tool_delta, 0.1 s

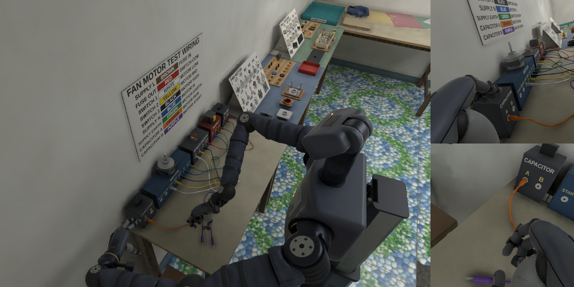R -54 1116 601, -3 91 -42, -97 7 23, 11, tips 18 28 107, 17 66 108, 6 44 74, -10 41 66, -21 39 60. L -283 1014 512, 36 80 48, 13 47 -87, 96, tips 15 12 123, 21 -106 124, 4 -106 125, -13 -107 122, -28 -104 102. Camera 1166, 1 70 71, 100 -1 0

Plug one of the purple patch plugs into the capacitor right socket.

R497494513503500485501t500500500i500501500m499500500r500500499l500500500 L500500500
